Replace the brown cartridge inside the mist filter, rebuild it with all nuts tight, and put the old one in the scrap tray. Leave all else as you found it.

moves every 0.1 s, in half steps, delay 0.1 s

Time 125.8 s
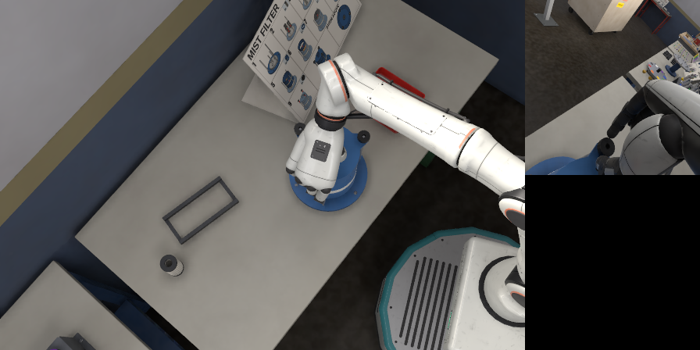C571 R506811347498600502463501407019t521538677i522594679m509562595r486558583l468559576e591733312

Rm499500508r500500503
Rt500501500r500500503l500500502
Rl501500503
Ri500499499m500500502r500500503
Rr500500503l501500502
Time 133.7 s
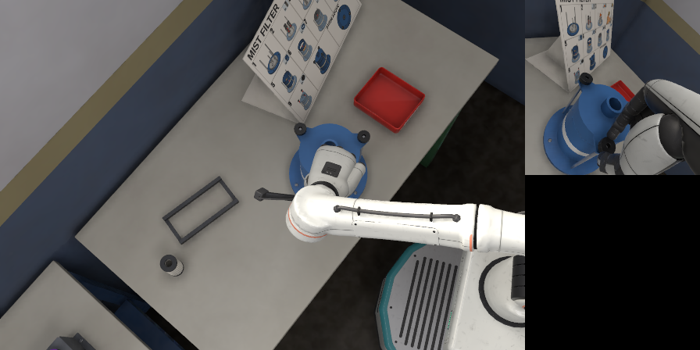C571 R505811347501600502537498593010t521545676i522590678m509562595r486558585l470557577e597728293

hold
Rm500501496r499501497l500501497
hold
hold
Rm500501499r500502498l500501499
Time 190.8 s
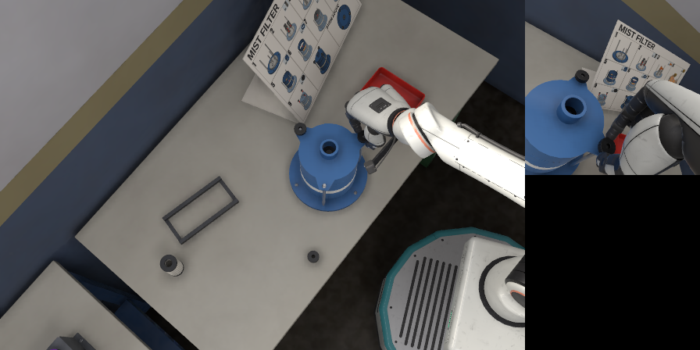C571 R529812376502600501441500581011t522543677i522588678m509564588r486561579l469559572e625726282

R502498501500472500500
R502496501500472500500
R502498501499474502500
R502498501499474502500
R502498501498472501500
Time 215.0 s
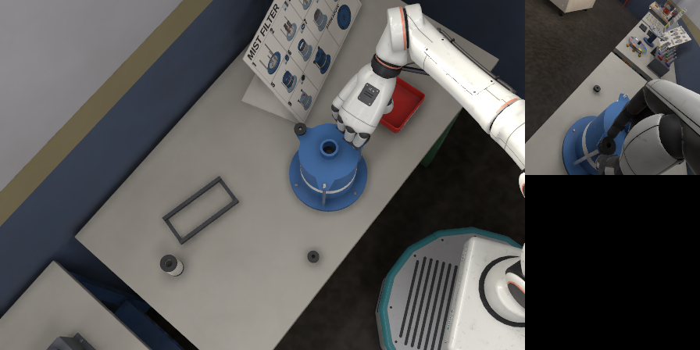C571 R531811376499600501439500421016t521540677i522593678m509562604r486557594l469555584e600733318

hold
R501500498500508500500
R501500498500524500500
R501498498500534500500
R501496496502538501500
R501496496501538502500
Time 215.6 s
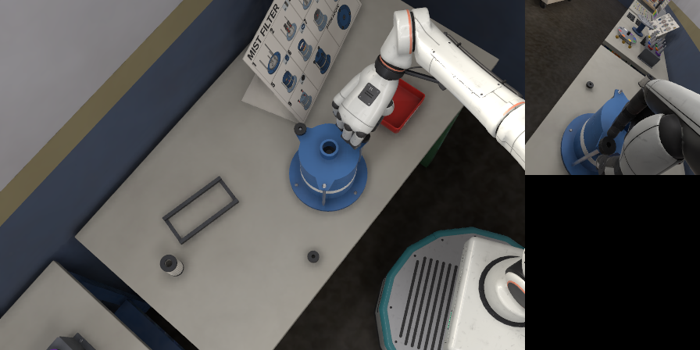C571 R531811376500600501425500434016t521540677i522593678m509562605r486557594l469555584e604730313

R501496496501538502500
R501498498502538501500
R501498498502540501500
R501498498501540502500
R502498499501540502500
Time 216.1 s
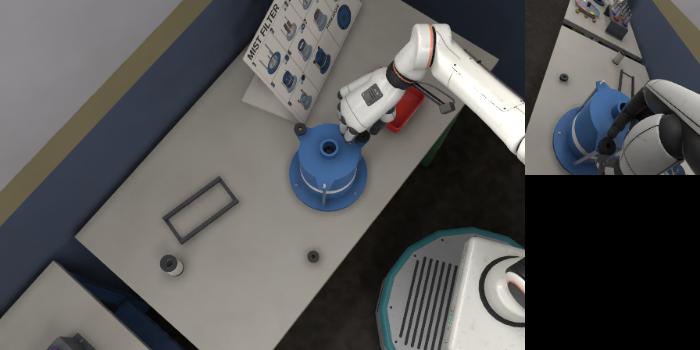C571 R530811376501600501406501466016t521540677i522593678m509562605r486557594l469555584e610727303

R502498499502538501500
R501498498502538501500
R501498498504540501500
R501498498504540501500
R501498496502540501500
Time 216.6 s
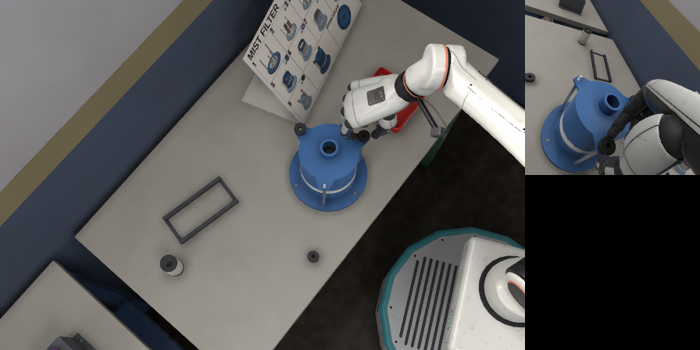C571 R530811376501600501400501503016t521540677i522593678m509562605r486557594l469555584e616726293

R501498498502542501500
R499498498502544501500
R499498498502546501500
R501498498502542501500
R501498498502534501500
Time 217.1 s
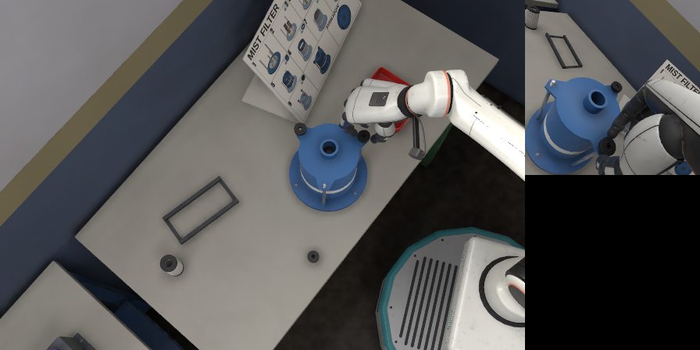C571 R530811376501600500410501544016t521540677i522593678m509562605r486557594l469555584e622726284

R501498498502528499500
R500498500502528499500
R500498500502526501500
R499500498502526501500
R500500500502526499500
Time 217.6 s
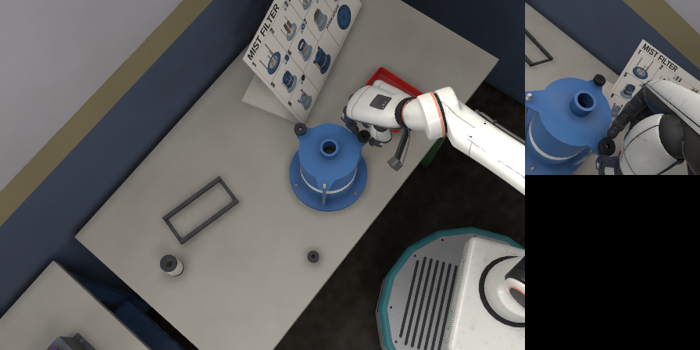C571 R530811376501600501426500567016t521540677i522593678m509562605r486557594l469555584e625726282

R500498500501526498500
R500498500501526498500
R500498500500524500500
R500498500500524500500
R500500500501524498500
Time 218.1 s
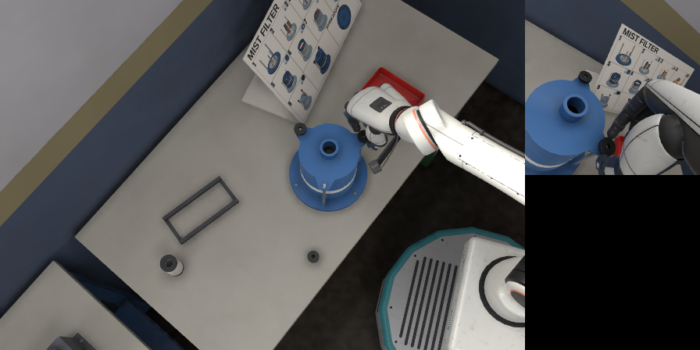C571 R529811376501600500444500583016t521540677i522593678m509562605r486557594l469555584e626726282

R500500500501524498500
R500500500501526498500
R500500500501530498500
R501500498500534500500
R501500498500538500500
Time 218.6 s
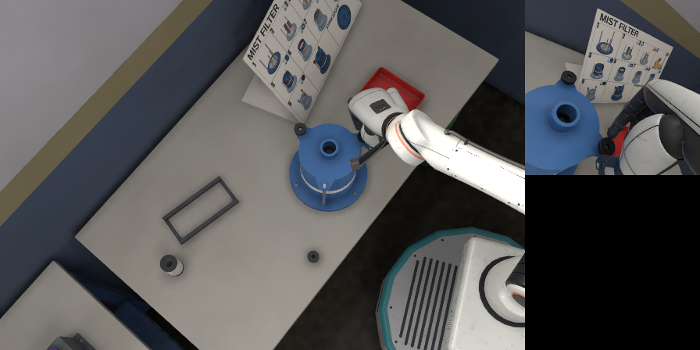C571 R529811376502600500469500595016t521540677i522593678m509562605r486557594l469555584e624726285

R500500500501540498500
R499500502501540498500
R500500500501540498500
R501500498499538498500
R500502500499536498500
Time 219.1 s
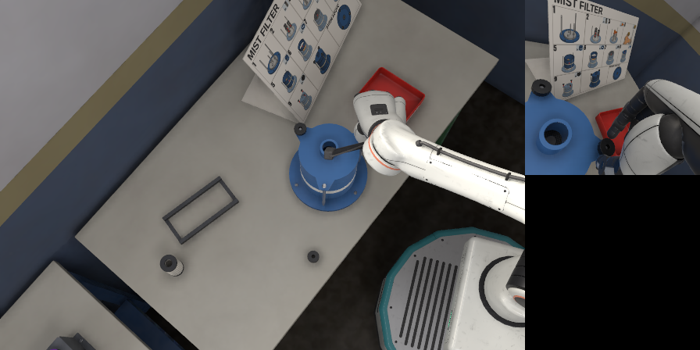C571 R529811376501600501507499600016t521540677i522593678m509562605r486557594l469555584e617726290

R500502500499536498500
R500502500499538498500
R501500498499538498500
R501500498498538499500
R500500500498536499500
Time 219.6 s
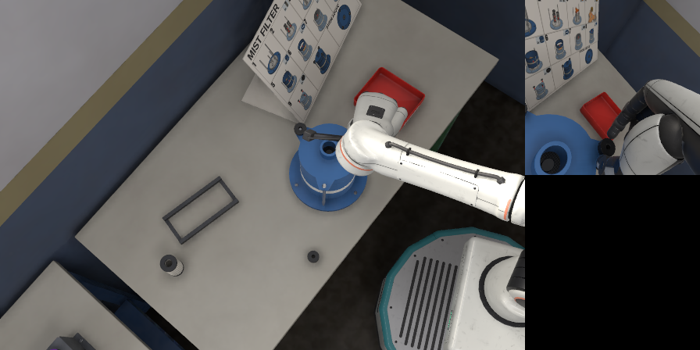C571 R529811377501600500542499591016t521540677i522593678m509562605r486557594l469555584e607727295

R500502500499536498500
R502502499499528498500
hold
R502500499
hold
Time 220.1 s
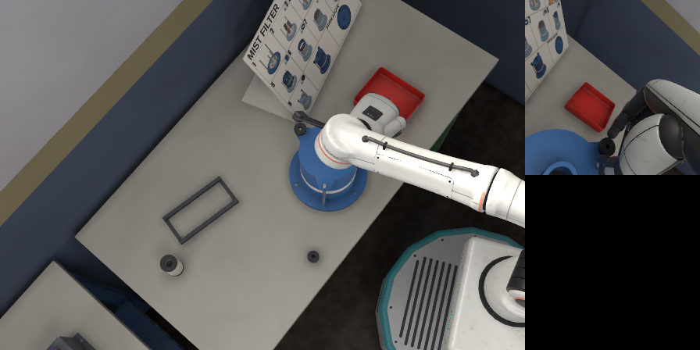C571 R529811377502600499562499579016t521540677i522593678m509562605r486557594l469555584e601728298

hold
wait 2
Rt500504500i500496500
Rt500506500i500495500
Ri500495500
Rt500501499i500498499
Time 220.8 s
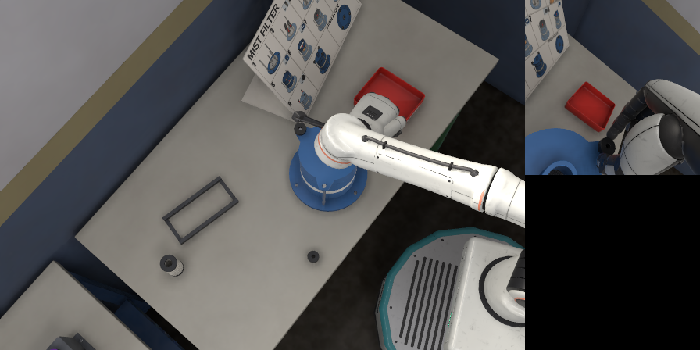C571 R529811377502600499561500579012t521543677i522590678m509562605r486557594l469555584e601728298

Rt501505498i501495498m500500499r500500499l501500499
Rt501509497i501491497m500500495r500500496l501501496
Rt501510497i501490497
Rm500500495r500500496l501501496
Rm500500496r500500496l501501497
Rm500500496r500500496l501501497
Rm500500496r500501496l500501497
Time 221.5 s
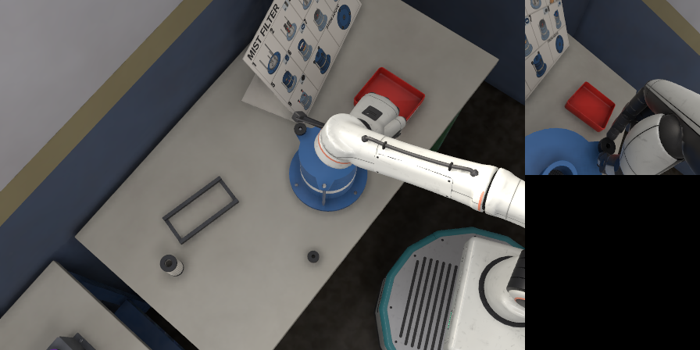C571 R529811377502600499561500579010t522544676i522589678m509562598r486557587l470557579e601728298

Rm500500496r499501496l500500497
Rm500500496r499501496l500501497
Rm500500496r499501496l500501497
Rm500501496l500501497
hold
